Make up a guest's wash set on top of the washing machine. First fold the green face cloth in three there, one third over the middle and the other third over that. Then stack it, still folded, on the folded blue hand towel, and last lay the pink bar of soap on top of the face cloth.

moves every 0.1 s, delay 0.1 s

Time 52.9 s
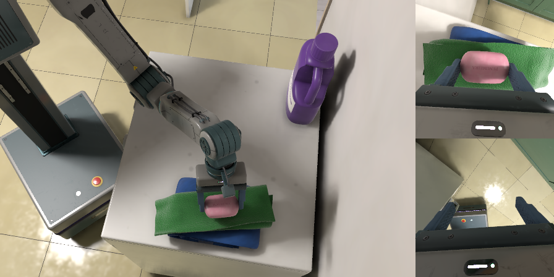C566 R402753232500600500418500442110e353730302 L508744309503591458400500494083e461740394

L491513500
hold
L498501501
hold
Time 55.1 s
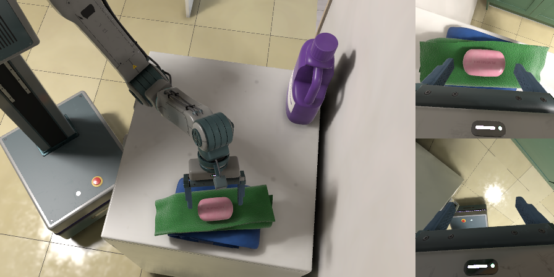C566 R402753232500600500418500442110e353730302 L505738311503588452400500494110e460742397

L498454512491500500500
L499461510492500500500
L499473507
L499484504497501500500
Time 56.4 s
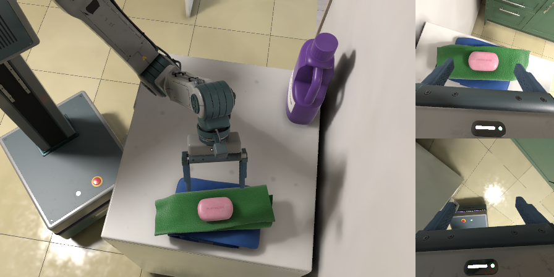C566 R402753233500600500418500442110e353730302 L505722315503582443400500495110e468739402

done
